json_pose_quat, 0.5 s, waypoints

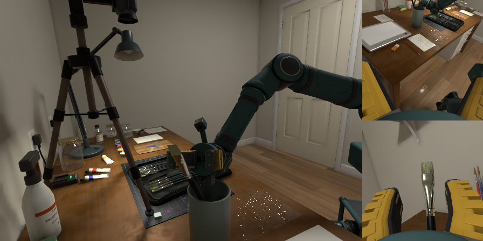R 522 -698 239, 92 -8 37, -4 -99 -12, 52. L 521 83 328, -12 -95 -30, -99 12 2, 87. Camera 825 -604 383, -92 -33 -21, -33 94 -6
{"right": {"position": [0.522, -0.698, 0.239], "rotation": [0.015, -0.556, 0.060, -0.829], "gripper": 0.052}, "left": {"position": [0.521, 0.083, 0.328], "rotation": [0.446, 0.540, -0.599, 0.388], "gripper": 0.087}}

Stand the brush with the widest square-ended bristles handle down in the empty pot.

{"right": {"position": [0.501, -0.696, 0.269], "gripper": 0.051}}
